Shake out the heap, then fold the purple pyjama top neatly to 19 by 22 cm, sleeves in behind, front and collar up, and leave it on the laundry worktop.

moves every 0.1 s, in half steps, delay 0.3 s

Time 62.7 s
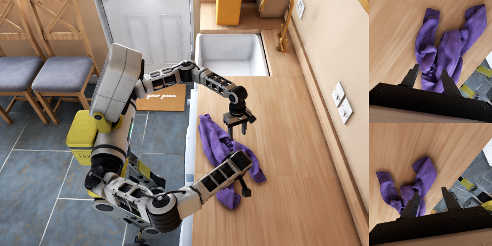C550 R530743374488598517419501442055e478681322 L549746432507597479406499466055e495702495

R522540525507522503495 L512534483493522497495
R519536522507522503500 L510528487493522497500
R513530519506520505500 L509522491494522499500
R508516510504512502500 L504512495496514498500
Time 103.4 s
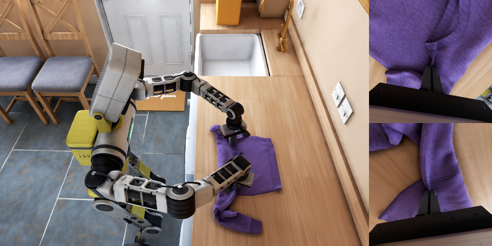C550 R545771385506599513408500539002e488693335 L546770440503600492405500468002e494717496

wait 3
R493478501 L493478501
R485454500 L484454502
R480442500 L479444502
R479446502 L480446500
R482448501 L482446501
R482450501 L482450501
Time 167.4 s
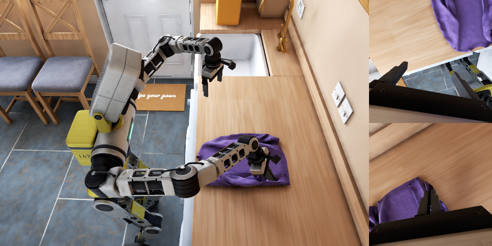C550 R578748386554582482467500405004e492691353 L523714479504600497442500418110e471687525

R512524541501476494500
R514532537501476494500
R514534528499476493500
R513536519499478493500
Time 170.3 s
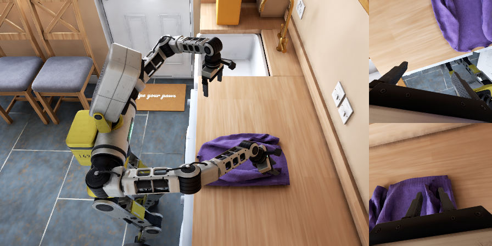C550 R587759400564576502503500400049e494701357 L523714479504600497442500418110e471687525

R430450460499494526510e483446440 L499512488502480501495
R421448451499494526500 L496520479501476503500
R415448449498494528510 L496528470499476502496
R415450449498494528500 L496536461501476503500
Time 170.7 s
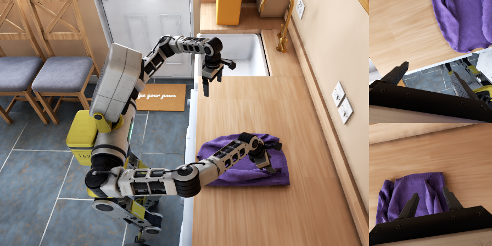C550 R577748395553585503506499400069e491691347 L523715479504600497447500415101e472687525

R416450452497494527508 L496542455501476503496
R417450454496492524500 L496546450501476503500
R418450459497490521507 L495548447500476500496
R416450458495488520500 L495548447500476500500
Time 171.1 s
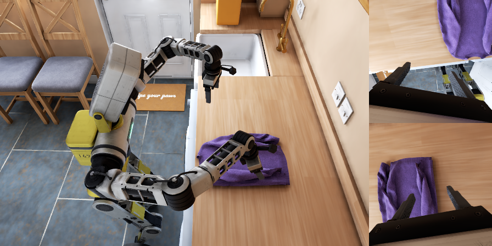C550 R561738386538592504510500401079e486684336 L522720473503600499461500408097e474688524

R414448457495488520508 L492548448499476502495
R416450458496488518500 L493546451499476502500
R421454462496488518507e461478465 L496542455501476503496e520502474
R430460466495488520500 L497534462501476503500
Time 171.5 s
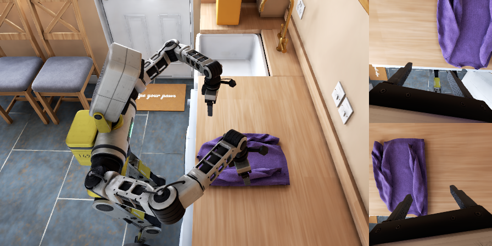C550 R543727377523597503517499401094e479678325 L521731461502600500479500402089e479690519

R442468472496490518500 L498526471499478502500
R467482485499494513500 L498516484500486500500
R489494495 L498506495
hold
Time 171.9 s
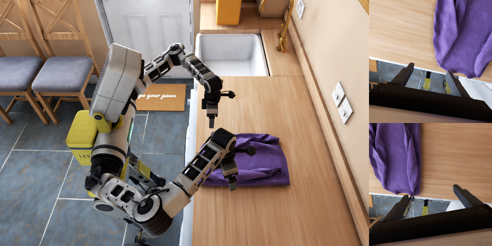C550 R525716368509600502527499404109e469673316 L520740451500600500499500400080e484691513

hold
hold
hold
R500500480500496500500 L505518498500492500489
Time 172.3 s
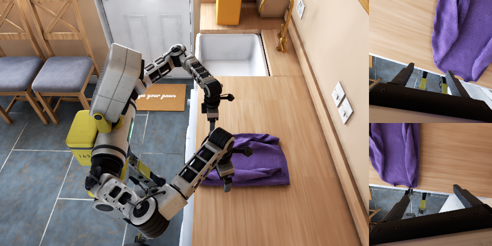C550 R522714367505600502529500404109e469673316 L520742450500600501503501400080e484691512

R497500462500492500500 L510538498499482497478
R497502453500490500500 L510548498500480496500
R499500453498490499500 L509546500502480496489
R498500455498490499500 L510546498502480496500
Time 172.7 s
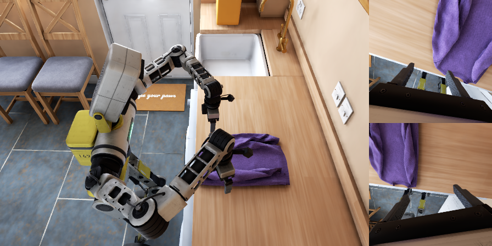C550 R522714363505600502531500405109e468674313 L521746449501600500509500400058e485693512

R496500455500492500500 L510546498502482496489
R497500453500492500500e479506478 L508546497500482496500
R498500455500492500500e480504480 L508542497500482496500
R499500473500494500500 L504526500501488498500
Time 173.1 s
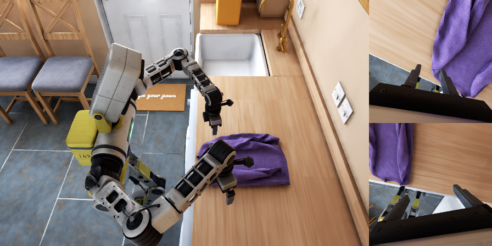C550 R521715353505600502538500408109e464677308 L523756449503600502524501403036e486697511

hold
hold
L500500500
hold
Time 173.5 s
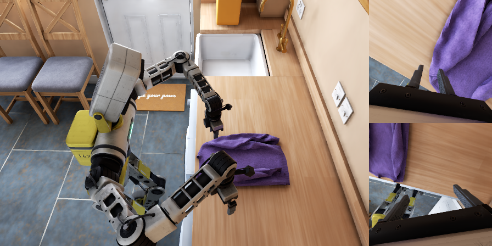C550 R521715347505600502542500409109e461678305 L524762449505600502532501405036e487700511

hold
L500512500
L501526498
L501532498
L502530496
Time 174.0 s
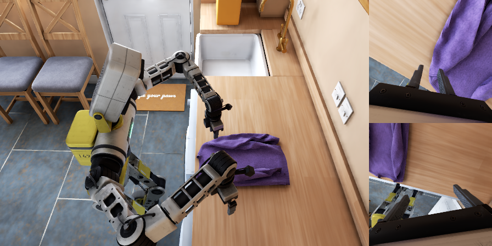C550 R521715347505600502542500409109e461678305 L524762449505600502532500405036e487700511

L499530497
L501528498e501504498
L501518498e500500500
L501506498500500500491
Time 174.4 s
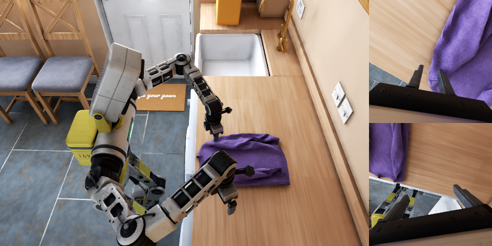C550 R521715347505600502542500409109e461678305 L524769448505600502532501405036e488703510

R500498500
L501500498500500500491
hold
L502498496500500500492
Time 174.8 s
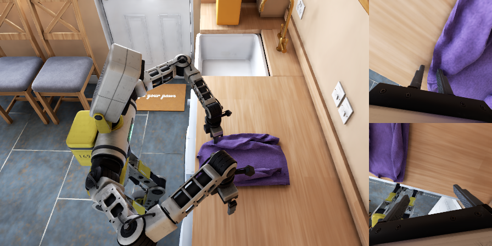C550 R521714347505600502542500409109e461678306 L524772448505600502532501405027e488703509

hold
L502500496500500500495
L501500498500500500495
L499500497
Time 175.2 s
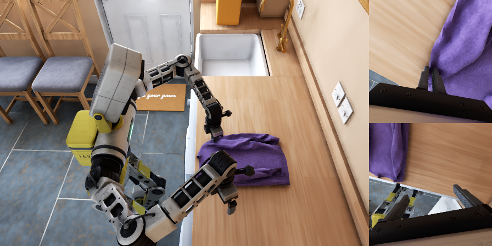C550 R521714347505600502542500409109e461678306 L524772447505600502532501405010e488703509

hold
L501500498
hold
hold
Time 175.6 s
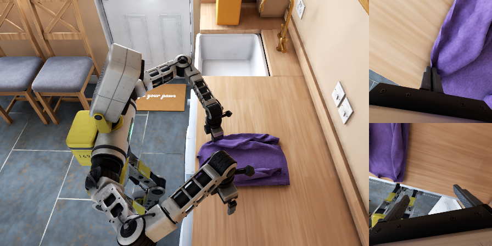C550 R521714347505600502542500409109e461678306 L524772447505600502532501405002e489703509

hold
L499486497502504501500
L498470495504508502500
L499460493505512502500
L498460490505512502500
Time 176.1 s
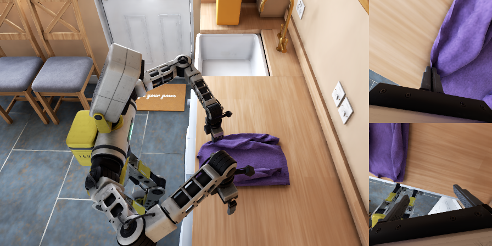C550 R521714347505600502542500409109e461678306 L524771447505600502532501405002e489703508

L499462488506512501500
L498468484509512500500
L497472477513514501500
L497474468513516501500
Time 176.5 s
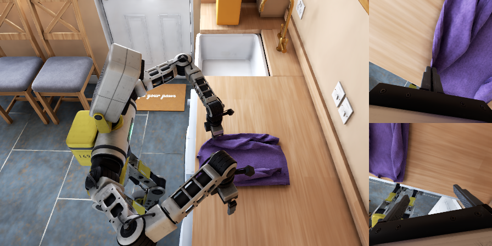C550 R521714347505600502542500409109e461678306 L524762444504600506523505403002e490699505

L497478462513516499500
L496482459515516500500
L496490459515516500500
L497498457518516499500e515484432
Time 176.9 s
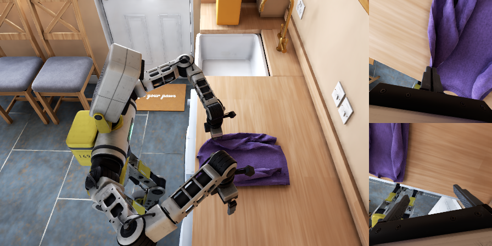C550 R521714347505600502542500409109e461678306 L523756438505599515512515402002e493695496

L495510456521516498500
L496518455521518496500
L496524459521518496500
L497524468521516496500
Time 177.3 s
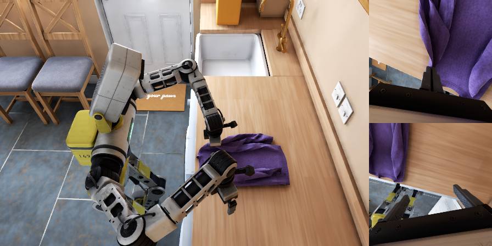C550 R521714347505600502542500409109e461678305 L523756429508596528500528404002e497693482

L499528478519514497500
L502530486514512498500
L502528490512510497500
L501524494512510497500
